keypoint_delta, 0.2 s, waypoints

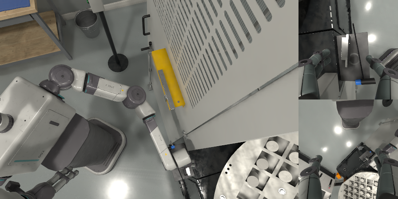R -278 613 -106, 0 100 0, 49 0 87, 126, tips 0 -75 146, 12 74 147, -12 74 147. L 203 1192 -54, 20 95 -22, -98 17 -14, 89, tips 0 53 145, 12 -53 147, -12 -52 147. Camera 1270, -1 96 30, 100 1 0

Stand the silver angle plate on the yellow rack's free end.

R500500499 L506523493520497504482503498t500492500i500512500m500512500
